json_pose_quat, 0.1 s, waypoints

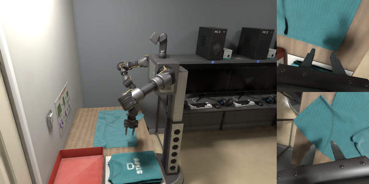R 275 -258 112, 3 2 -100, 84 54 4, 46. L 354 248 121, 12 0 -99, -99 -1 -12, 46. Base. Camera 480 1498 1025, -14 -91 -39, -99 14 2
{"right": {"position": [0.275, -0.258, 0.112], "rotation": [0.010, 0.480, 0.877, 0.018], "gripper": 0.046}, "left": {"position": [0.354, 0.248, 0.121], "rotation": [0.044, -0.709, 0.703, -0.042], "gripper": 0.046}, "base": [0.000, 0.000, 0.000]}

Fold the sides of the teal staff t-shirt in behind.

{"right": {"position": [0.213, -0.270, 0.063], "rotation": [0.007, 0.434, 0.901, 0.015]}, "left": {"position": [0.309, 0.251, 0.065], "rotation": [0.040, -0.710, 0.702, -0.039]}, "base": [0.001, 0.000, 0.000]}
